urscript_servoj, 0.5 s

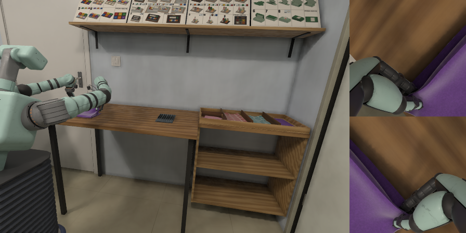R joints 114 41 -65 54 139 -132 87, 654 -121 834, -67 -1 -74, 74 1 -67, 2, tips 12 27 106, 17 42 105, 3 41 105. L joints 112 36 -55 50 136 -141 91, 658 111 836, -67 2 -74, -74 1 67, 2, tips 13 -29 106, 19 -43 106, 3 -43 105. Torso joints 56. Base. Camera -478 -848 1158, 95 13 -27, 15 -99 6
servoj([1.9886, 0.7085, -1.1304, 0.9431, 2.4295, -2.3090, 1.5194]) # right
rq_move(250) # right
set_thumb([0.012, 0.027, 0.106]) # right
set_index([0.017, 0.042, 0.105]) # right
set_middle([0.003, 0.041, 0.105]) # right
servoj([1.9524, 0.6238, -0.9680, 0.8646, 2.3799, -2.4576, 1.5892]) # left
rq_move(250) # left
set_thumb([0.013, -0.029, 0.106]) # left
set_index([0.019, -0.043, 0.106]) # left
set_middle([0.003, -0.043, 0.105]) # left
set_torso([0.056])
set_base([0.000, 0.000, 0.0000])

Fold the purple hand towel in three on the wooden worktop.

servoj([1.9773, 0.6949, -1.1250, 0.9215, 2.4040, -2.2957, 1.4963]) # right
rq_move(255) # right
set_thumb([0.014, 0.048, 0.100]) # right
set_index([0.016, 0.030, 0.101]) # right
set_middle([0.004, 0.037, 0.103]) # right
servoj([1.9346, 0.6170, -0.9561, 0.8625, 2.3352, -2.4311, 1.5628]) # left
rq_move(255) # left
set_thumb([0.014, -0.049, 0.099]) # left
set_index([0.017, -0.032, 0.101]) # left
set_middle([0.004, -0.038, 0.103]) # left
